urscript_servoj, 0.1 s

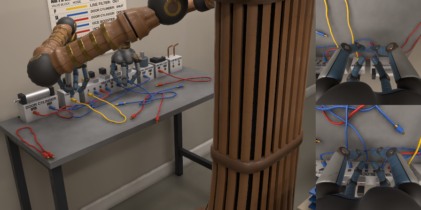R joints 25 77 -102 90 74 -77 20, 707 -26 80, 7 0 -100, 66 75 5, 36, tips 0 -28 179, 28 0 178, 0 28 179, -28 0 179. L joints 60 66 -88 109 65 -98 1, 649 306 149, 5 0 -100, -71 70 -3, 33, tips 0 26 179, 26 0 179, 0 -27 179, -27 0 179. Torso joints 385. Base. Camera -836 1109 766, 69 -60 -40, -67 -74 -4
servoj([0.4286, 1.3522, -1.7762, 1.5635, 1.2832, -1.3374, 0.3512]) # right
rq_move(208) # right
set_thumb([0.000, -0.028, 0.179]) # right
set_index([0.028, 0.000, 0.178]) # right
set_middle([0.000, 0.028, 0.179]) # right
set_ring([-0.028, 0.000, 0.179]) # right
servoj([1.0498, 1.1463, -1.5290, 1.9009, 1.1386, -1.7062, 0.0234]) # left
rq_move(212) # left
set_thumb([0.000, 0.026, 0.179]) # left
set_index([0.026, 0.000, 0.179]) # left
set_middle([0.000, -0.027, 0.179]) # left
set_ring([-0.027, 0.000, 0.179]) # left
set_torso([0.385])
set_base([0.000, 0.000, 0.0000])

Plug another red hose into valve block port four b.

servoj([0.4266, 1.3727, -1.7795, 1.6346, 1.3246, -1.3632, 0.2356]) # right
rq_move(211) # right
set_thumb([0.000, -0.027, 0.179]) # right
set_index([0.027, 0.000, 0.179]) # right
set_middle([0.000, 0.027, 0.179]) # right
set_ring([-0.027, 0.000, 0.179]) # right
servoj([1.0488, 1.1482, -1.5264, 1.9010, 1.1414, -1.7081, 0.0240]) # left
set_thumb([0.000, 0.025, 0.179]) # left
set_torso([0.383])
set_base([0.000, 0.000, 0.0001])
